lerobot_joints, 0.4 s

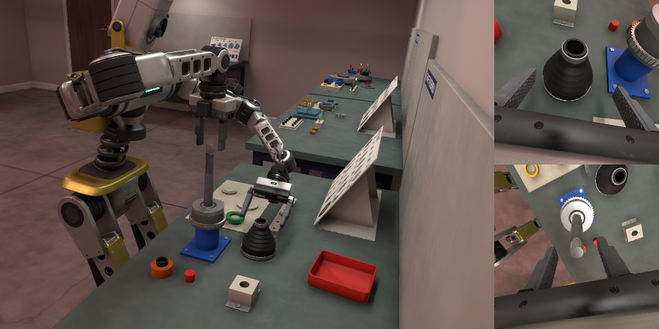R joints 113 37 -92 117 -68 92 0, 348 -105 312, -1 0 -100, 98 -18 0, 56. L joints 65 30 -90 76 -51 43 -78, 478 -8 80, -4 -82 -57, -100 5 0, 110. Torso joints 411. Base. Camera 745 -1009 632, -29 89 -35, 94 33 7
{"right_j1.pos": 113.0, "right_j2.pos": 36.9, "right_j3.pos": -92.1, "right_j4.pos": 116.7, "right_j5.pos": -68.0, "right_j6.pos": 92.3, "right_j7.pos": 0.0, "right_grip.pos": 51, "left_j1.pos": 65.1, "left_j2.pos": 30.2, "left_j3.pos": -90.3, "left_j4.pos": 75.9, "left_j5.pos": -51.2, "left_j6.pos": 43.1, "left_j7.pos": -78.0, "left_grip.pos": 100, "t1.pos": 411.1, "forward.pos": 0.0, "left.pos": 0.0, "turn_left.pos": 0.0}

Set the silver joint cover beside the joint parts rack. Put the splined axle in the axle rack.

{"right_j1.pos": 113.0, "right_j2.pos": 36.9, "right_j3.pos": -92.0, "right_j4.pos": 116.7, "right_j5.pos": -68.0, "right_j6.pos": 92.4, "right_j7.pos": 0.0, "right_grip.pos": 51, "left_j1.pos": 73.8, "left_j2.pos": 35.5, "left_j3.pos": -92.0, "left_j4.pos": 93.5, "left_j5.pos": -52.9, "left_j6.pos": 46.7, "left_j7.pos": -69.6, "left_grip.pos": 100, "t1.pos": 410.9, "forward.pos": 0.0, "left.pos": 0.0, "turn_left.pos": 0.0}
